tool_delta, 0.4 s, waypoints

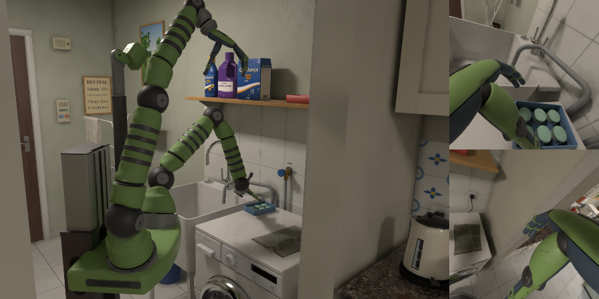R -2 -36 1301, 0 100 0, 100 0 -7, 118, tips 15 -28 141, 23 110 144, 6 110 144. L 157 649 1899, 57 65 49, 67 -2 -74, 118, tips 15 27 141, 23 -110 144, 6 -110 144. Camera 750, 0 19 98, 100 -1 0

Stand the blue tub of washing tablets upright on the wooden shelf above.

R500500500500500500500 L497496505503500496500i500500500m500500500
